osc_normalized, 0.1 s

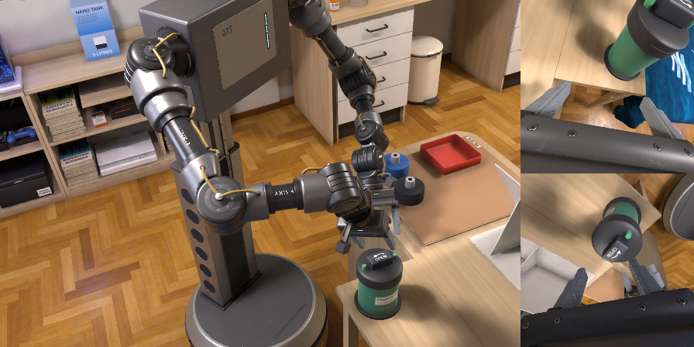R 573 -95 974, 15 37 -92, -93 -26 -26, 66. L 486 67 829, 48 -52 -71, -56 -80 20, 110. Base. Camera 1030 -922 1951, -55 56 -62, 76 64 -10

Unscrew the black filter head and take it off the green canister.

[-0.001, 0.038, -0.021, -0.063, 0.093, -0.173, -0.20, 0.010, -0.088, -0.001, -0.018, -0.076, -0.007, -1.00, 0.000, 0.000, 0.000]
